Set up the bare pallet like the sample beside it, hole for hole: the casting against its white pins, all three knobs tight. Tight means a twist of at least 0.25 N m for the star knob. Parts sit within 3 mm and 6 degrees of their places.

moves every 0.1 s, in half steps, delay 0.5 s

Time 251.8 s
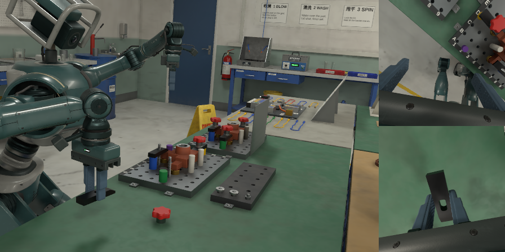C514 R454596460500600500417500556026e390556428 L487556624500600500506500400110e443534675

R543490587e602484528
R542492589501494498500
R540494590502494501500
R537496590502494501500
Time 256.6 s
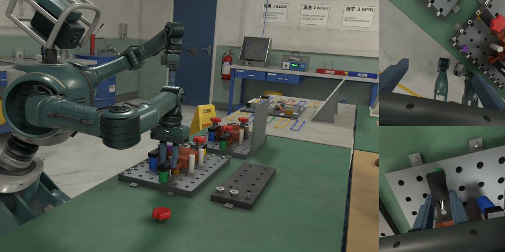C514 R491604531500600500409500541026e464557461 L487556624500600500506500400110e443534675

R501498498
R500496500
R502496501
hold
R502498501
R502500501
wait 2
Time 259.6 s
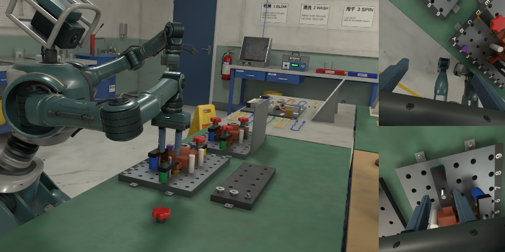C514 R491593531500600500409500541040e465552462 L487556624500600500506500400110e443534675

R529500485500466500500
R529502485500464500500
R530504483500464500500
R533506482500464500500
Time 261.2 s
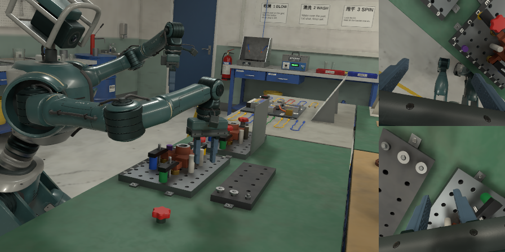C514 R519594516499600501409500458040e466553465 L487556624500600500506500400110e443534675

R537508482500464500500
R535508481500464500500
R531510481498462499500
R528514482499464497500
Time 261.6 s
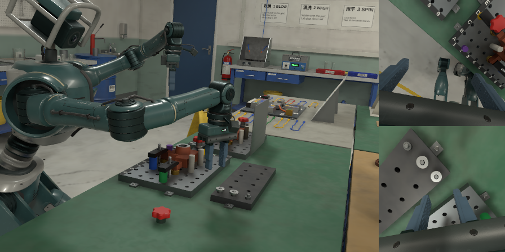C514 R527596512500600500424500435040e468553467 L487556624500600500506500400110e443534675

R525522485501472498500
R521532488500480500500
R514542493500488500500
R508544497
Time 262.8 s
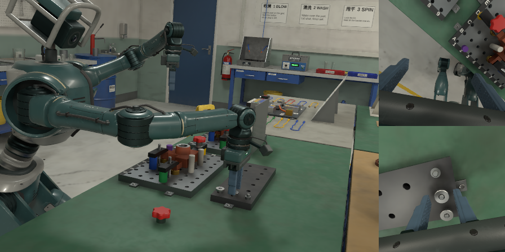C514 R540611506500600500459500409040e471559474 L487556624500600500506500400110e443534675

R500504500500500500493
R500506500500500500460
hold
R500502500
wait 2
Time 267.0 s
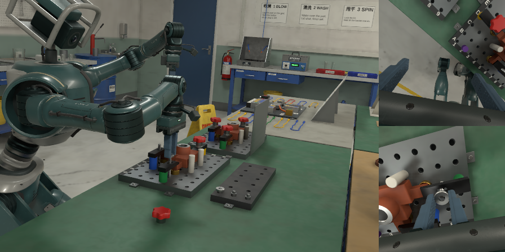C514 R492596534500600500459500409023e466554464 L487556624500600500506500400110e443534675

R500500500
hold
hold
R500506500
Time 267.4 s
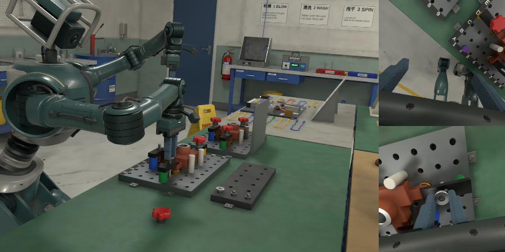C514 R492598534500600500459500409023e466555464 L487556624500600500506500400110e443534675

R500512500
R500514500
R500512500
hold
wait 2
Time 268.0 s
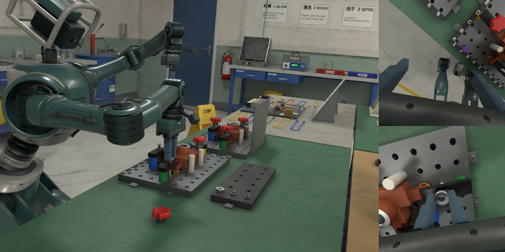C514 R492599534500600500459500409023e466555464 L487556624500600500506500400110e443534675

R500500500500500500515
hold
hold
hold
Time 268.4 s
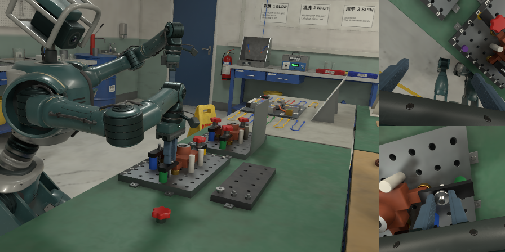C514 R492601534500600500459500409023e466556464 L487556624500600500506500400110e443534675

R500494500
R500484500
R500472500
R500462500
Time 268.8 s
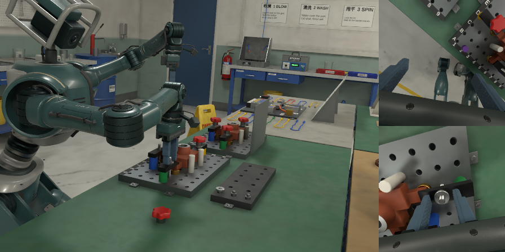C514 R492601534500600500459500409038e466556464 L487556624500600500506500400110e443534675

R498466499
hold
hold
hold
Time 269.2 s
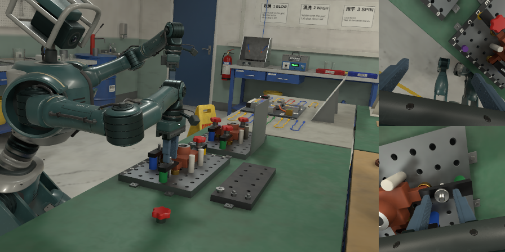C514 R492598534500600500459500409038e466555464 L487556624500600500506500400110e443534675

hold
R518494486500500500505
R537488473
R555494464
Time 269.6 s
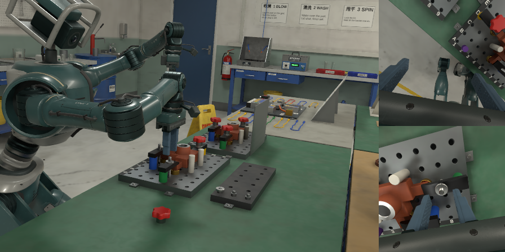C514 R492593534500600500459500409038e466553464 L487556624500600500506500400110e443534675

R564504462498500499497
R571512458
R576516456
R578520453
R576520452
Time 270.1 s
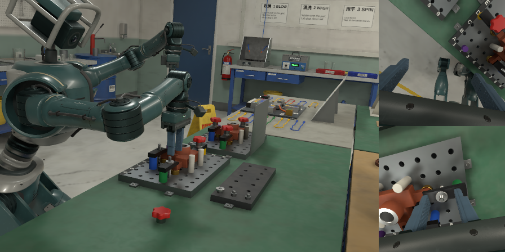C514 R499592529500600501459501409043e465553463 L487556624500600500506500400110e443534675

R568520455
R560520462
R548528474
R532538484
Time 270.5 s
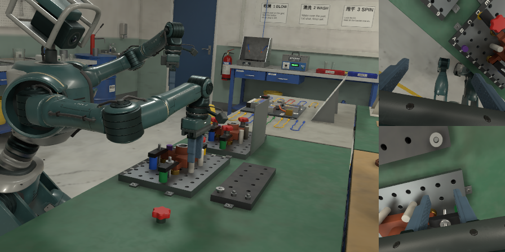C514 R515595519500600500458500409040e466554464 L487556624500600500506500400110e443534675

R517544492
R506546496
R502536501
R500526500
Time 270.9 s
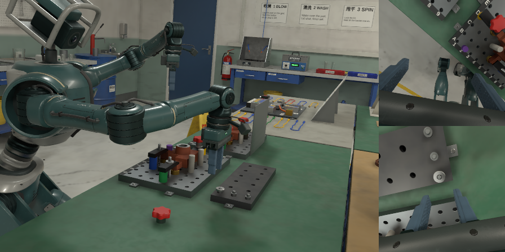C514 R528600511500600500458500409040e468556467 L487556624500600500506500400110e443534675

R500514500
R500506500
hold
hold
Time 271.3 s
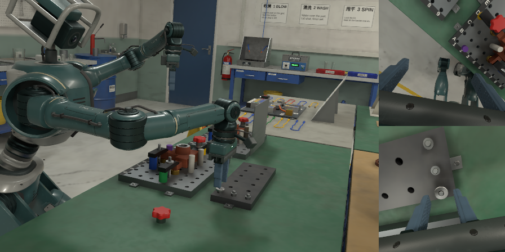C514 R530609510500600500458500409040e468560467 L487556624500600500506500400110e443534675

R499506502500500500493
R501508503500500500460
R501506503
hold
hold
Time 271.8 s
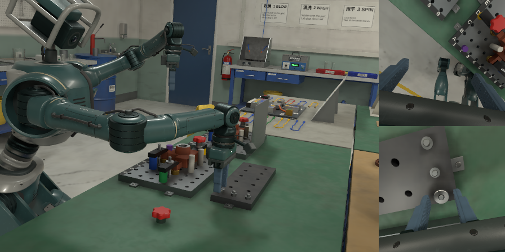C514 R530611510500600500458500409040e468560467 L487556624500600500506500400110e443534675

hold
hold
R500492500
R500484500
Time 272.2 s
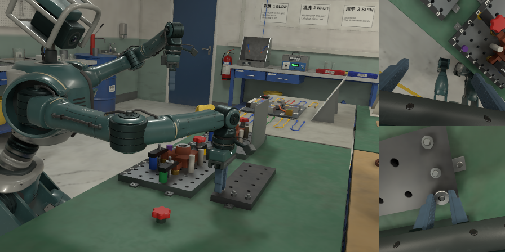C514 R530612510500600500458500409024e468561467 L487556624500600500506500400110e443534675

R500474500
R498470499
R496458503
R492450507
R479448526
R463454546e499474502
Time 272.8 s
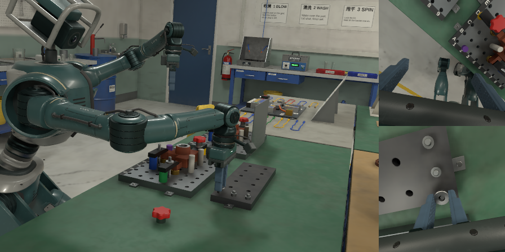C514 R530610510500600500458500409023e468560467 L487556624500600500506500400110e443534675

R447464561
R438470566
R434474569
R433478568
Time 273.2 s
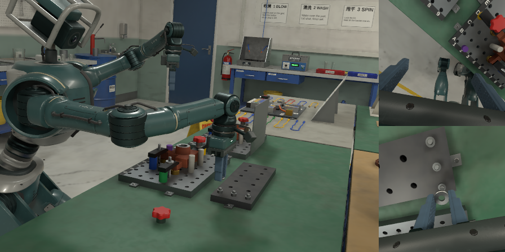C514 R529600511500600500458500409023e468555467 L487556624500600500506500400110e443534675

R433482568
R436486569
R435492571
R436498569
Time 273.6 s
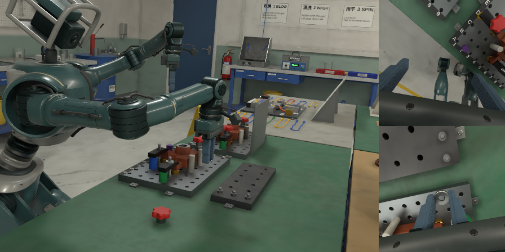C514 R517593525501600499458500409023e469552469 L487556624500600500506500400110e443534675

R435500567
R437500563
R445500556
R454502545
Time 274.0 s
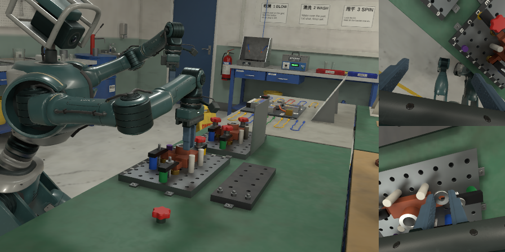C514 R503589540501600499458500409023e471550474 L487556624500600500506500400110e443534675

R465508532
R477512520
R488518512
R496520505
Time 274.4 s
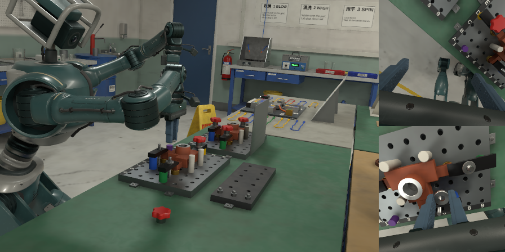C514 R489589554501600499458500409023e474549483 L487556624500600500506500400110e443534675

R499514502
R502506501502500501500
hold
hold
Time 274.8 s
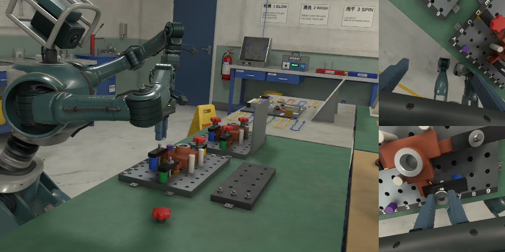C514 R482591560500600500458500409023e475550487 L487556624500600500506500400110e443534675

hold
R501500498
R499500497
R499502497
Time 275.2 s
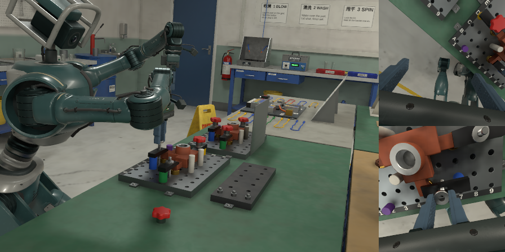C514 R482593561500600500458500409023e475551487 L487556624500600500506500400110e443534675

R501504498
R500508500
R500508500
R500508500
R500508500
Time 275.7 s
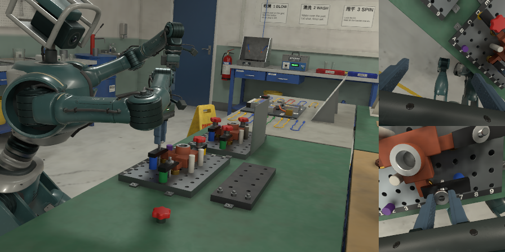C514 R482593560500600500458500409023e475551486 L487556624500600500506500400110e443534675

hold
hold
hold
R500506500
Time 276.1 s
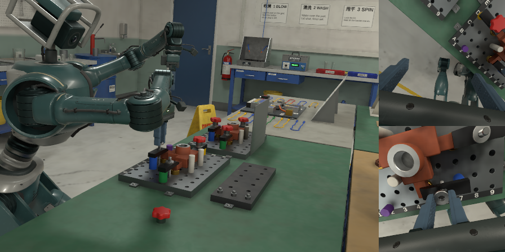C514 R482595560500600500458500409023e475552486 L487556624500600500506500400110e443534675

R500512500
R500514500
R500512500
R500508500
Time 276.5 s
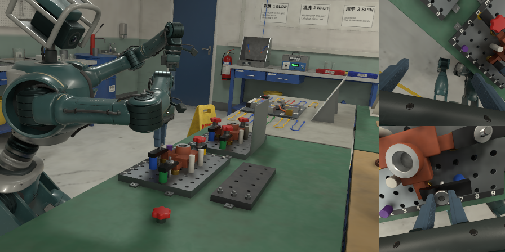C514 R482596560500600500459500409023e475553486 L487556624500600500506500400110e443534675

hold
hold
hold
R500500500500500500515
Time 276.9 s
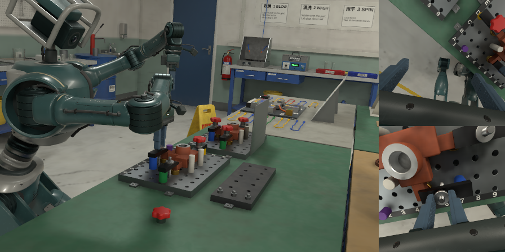C514 R482598560500600500459500409023e475554486 L487556624500600500506500400110e443534675

hold
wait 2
R500494500
R498484499
R500472500
